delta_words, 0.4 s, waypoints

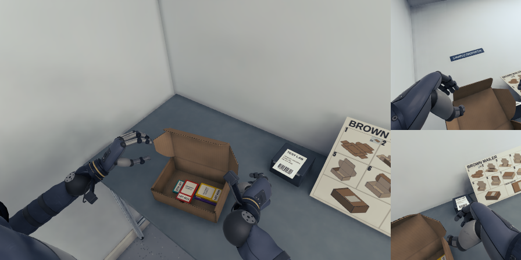R 92 616 416, -27 60 75, 94 -1 35, 24, tips 15 20 125, 15 74 126, 6 43 74, -10 40 66, -22 39 60. L -198 560 502, 85 39 35, -25 89 -39, 40, tips 15 -20 124, 21 -74 125, 4 -74 125, -12 -75 122, -28 -76 109. Base. Camera 1655, -6 69 72, 100 9 0

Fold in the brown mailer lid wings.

R right 9 up 4 away 4 tipaway 2 cw 2 tipleft 1t500500500i500500500m500500501r500500500l500500500 L left 19 up 18 away 31 tipnear 19 ccw 7 tipright 8 close 1t500500500i500500499m500500500r500500500l500500500 B500500500
